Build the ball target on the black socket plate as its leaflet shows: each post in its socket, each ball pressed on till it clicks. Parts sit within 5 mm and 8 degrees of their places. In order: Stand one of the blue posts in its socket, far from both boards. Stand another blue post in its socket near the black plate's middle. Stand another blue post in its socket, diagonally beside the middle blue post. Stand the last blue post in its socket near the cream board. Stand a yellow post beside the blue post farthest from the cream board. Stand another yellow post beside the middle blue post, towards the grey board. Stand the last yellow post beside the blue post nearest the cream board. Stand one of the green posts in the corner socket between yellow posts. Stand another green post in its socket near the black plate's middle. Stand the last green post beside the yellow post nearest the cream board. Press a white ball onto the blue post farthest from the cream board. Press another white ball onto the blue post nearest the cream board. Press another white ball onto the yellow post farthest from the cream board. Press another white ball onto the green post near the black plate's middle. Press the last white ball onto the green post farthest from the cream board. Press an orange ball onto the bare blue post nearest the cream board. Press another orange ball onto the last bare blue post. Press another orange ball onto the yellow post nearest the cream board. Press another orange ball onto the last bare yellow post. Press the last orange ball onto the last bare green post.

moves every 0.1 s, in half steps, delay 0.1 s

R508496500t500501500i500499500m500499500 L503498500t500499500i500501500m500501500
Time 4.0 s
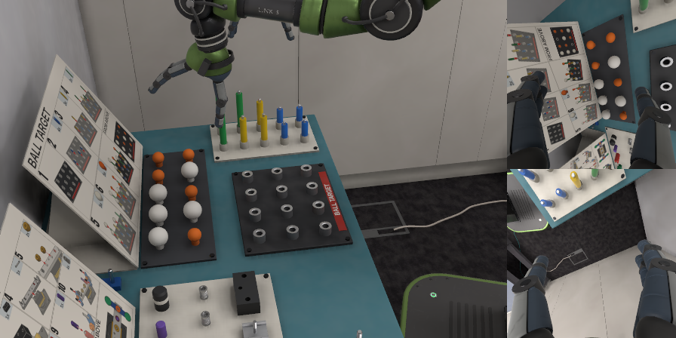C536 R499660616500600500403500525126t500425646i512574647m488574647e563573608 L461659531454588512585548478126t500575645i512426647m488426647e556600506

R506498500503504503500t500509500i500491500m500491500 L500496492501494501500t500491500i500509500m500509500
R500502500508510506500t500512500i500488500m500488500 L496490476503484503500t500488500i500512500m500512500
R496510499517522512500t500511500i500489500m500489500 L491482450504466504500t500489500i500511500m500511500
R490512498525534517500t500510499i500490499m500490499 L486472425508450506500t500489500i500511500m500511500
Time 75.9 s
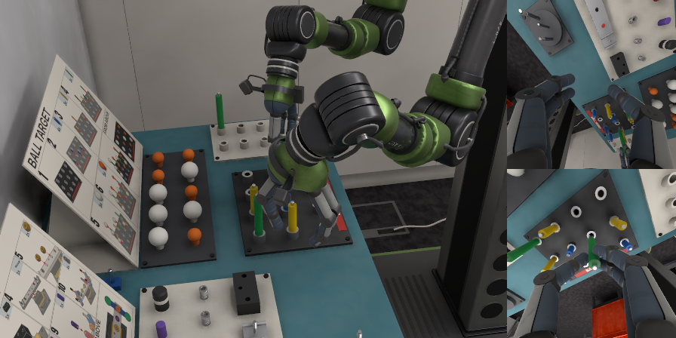C536 R508677517500600501534499594005t500488644i512510646m488511646e567651595 L511659433500600500410500544048t500533646i512468647m488468647e576648481

hold
hold
hold
hold
R503500506
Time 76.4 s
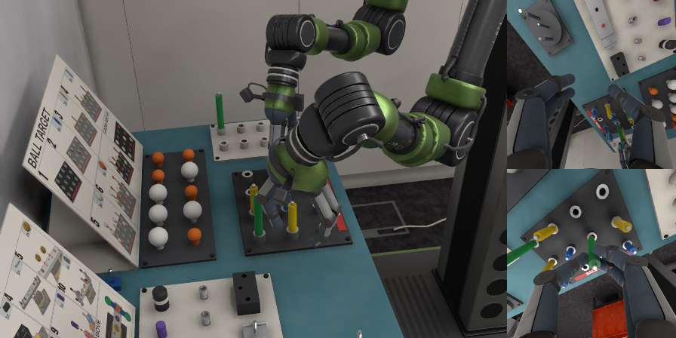C536 R508680517500600500534500594005t500488644i512510646m488511646e568651596 L511659433500600500410500544048t500533646i512468647m488468647e576648481

R504504507
R504512507
R501516504
R499522499
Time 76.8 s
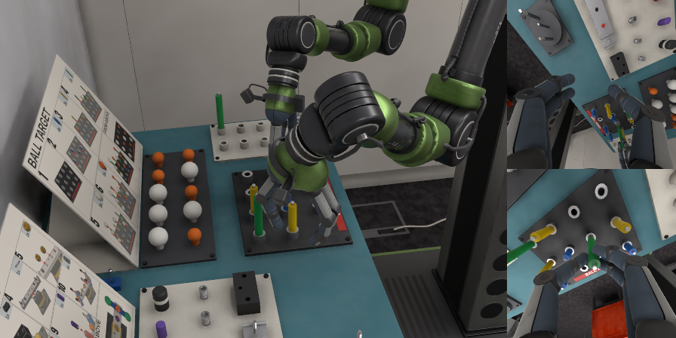C536 R508682517500600500534500594005t500488644i512510646m488511646e568652596 L511659433500600500410500544048t500533646i512468647m488468647e576648481

R496522496
R497518497
R500510500
R501506501i500496499m500493497
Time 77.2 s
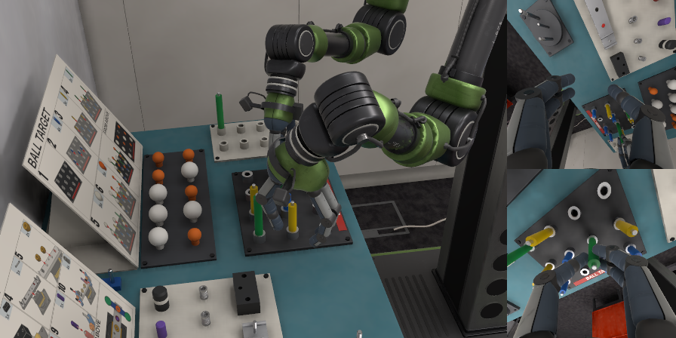C536 R507686517500600500534500594005t500488644i512510646m488511646e568652597 L511659433500600500410500544048t500533646i512468647m488468647e576648481

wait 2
R503500503t500506498i500497499m500495498
Rt500502499i500499499m500498499
R503498503t500499500i500501500m500501500
R503494503t500498500i500502500m500502500
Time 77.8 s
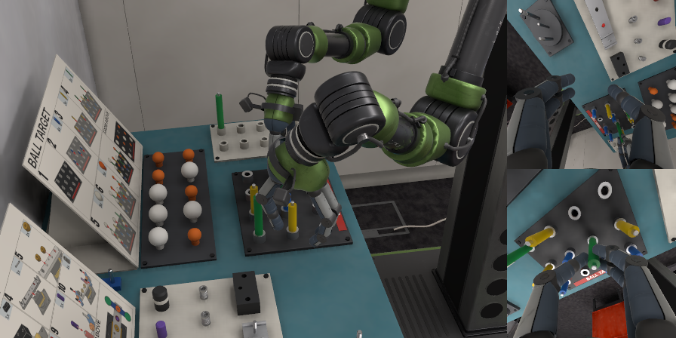C536 R507686516500600500534500594006t500488645i512510646m488512646e568652597 L511659433500600500410500544048t500533646i512468647m488468647e576648481

R503478503t500497500i500504500m500503500
R500460506t500496500i500505500m500504500
R488440522t500491500i500509500m500508500
R476432545t500493500
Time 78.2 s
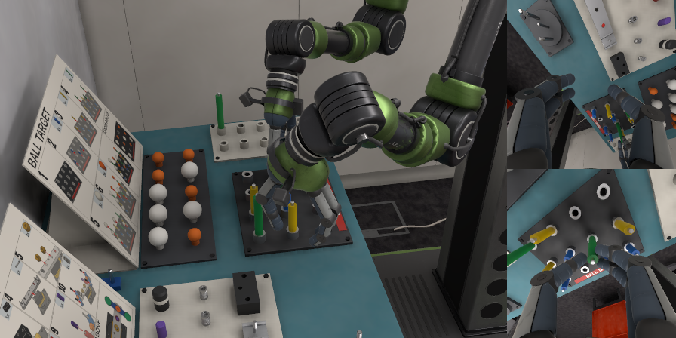C536 R507682517500600500534500594014t500484645i512514646m488515646e568652596 L511659433500600500410500544048t500533646i512468647m488468647e576648481

R462444573t500495501
R451466594i500503501
R446486608
R443492611
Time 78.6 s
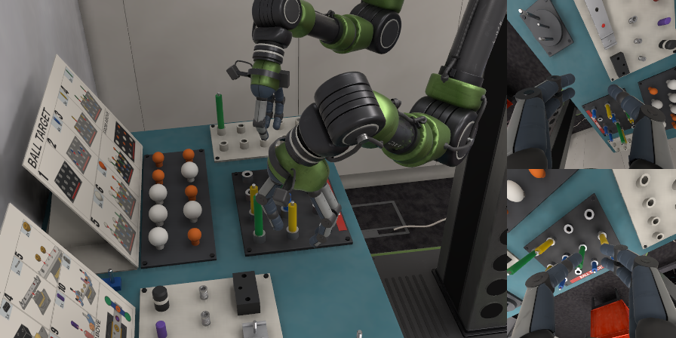C536 R500673530500600500534500594027t500478646i512521646m488521646e565652599 L511659433500600500410500544048t500533646i512468647m488468647e576648481

R443494611
R443492611
R443492611
R443492611
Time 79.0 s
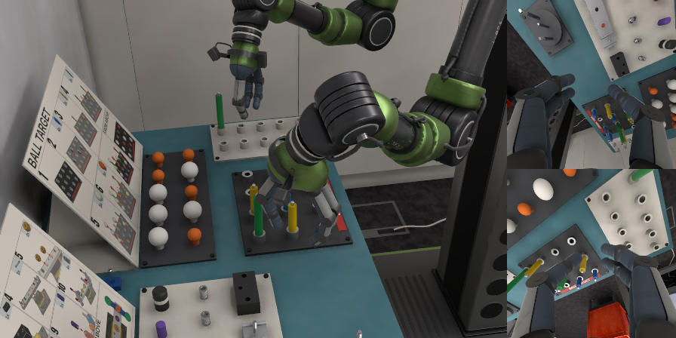C536 R489672549500600500534500594027t500477646i512522647m488521646e563653606 L511659433500600500410500544048t500533646i512468647m488468647e576648481

R443492611
R443494611
R444504606
R449520599
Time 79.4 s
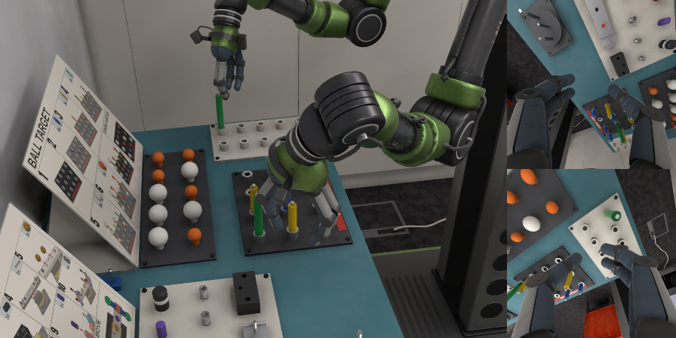C536 R479671569500600499534501594027t500477646i512522647m488521646e559652611 L511659433500600500410500544048t500533646i512468647m488468647e576648481

R465546573
R481566543
R493568518
R500554506
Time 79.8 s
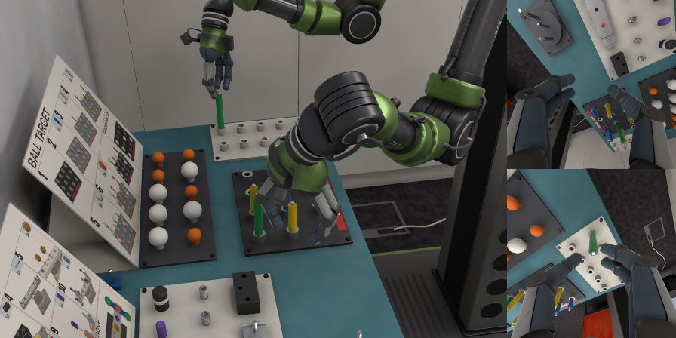C536 R472680581500600500534500594027t500477646i512522647m488521646e557652616 L511659433500600500410500544048t500533646i512468647m488468647e576648481

R501532501
hold
hold
hold
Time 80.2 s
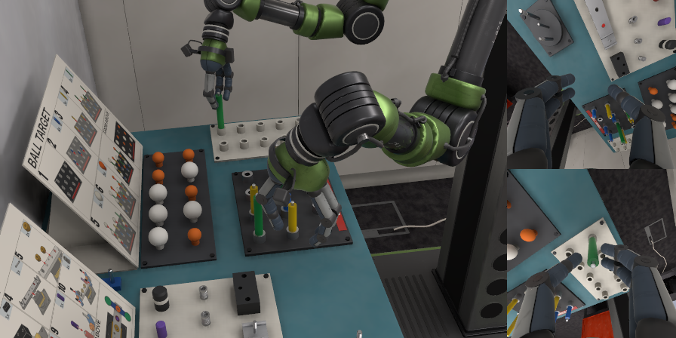C536 R472685581500600500534500594027t500477646i512522647m488521646e559653616 L511659433500600500410500544048t500533646i512468647m488468647e576648481

Rt500505500i500495500m500496500
R503500500t500511500i500489500m500489500
Rt500504499i500497499m500498500
R503502500t500503500i500497500m500498500
R501502501t500501500i500499500m500499500
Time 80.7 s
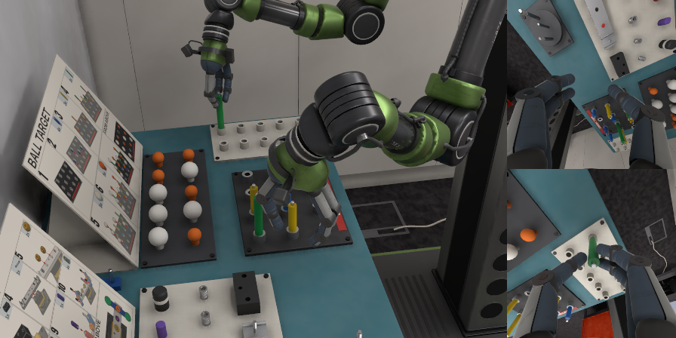C536 R472686580500600500534500594014t500484645i512515647m488516646e560653616 L511659433500600500410500544048t500533646i512468647m488468647e576648481

R501502501t500505499i500495499m500496499
Rt500503500i500496500m500497500
R501498501t500501500i500499500m500500501
R501492501t500503499i500498499m500498499
